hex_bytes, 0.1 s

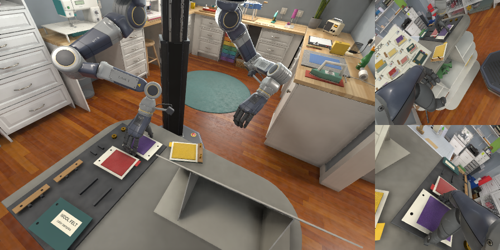R -154 574 471, 0 100 -1, -51 -1 -86, 96, tips 15 -13 122, 21 106 124, 4 106 125, -13 107 122, -28 104 103. L 282 493 571, 0 100 0, 83 0 56, 41, tips 15 -19 124, 21 -75 125, 4 -74 125, -12 -75 121, -28 -76 109. Base. Camera 597, 5 69 73, 100 -7 0

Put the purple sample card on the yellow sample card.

80080080080080080000080084780D8007EE8068007E58008007E08008017E580F800800800800800800950800800800800800800800800800800800800800800800800800800
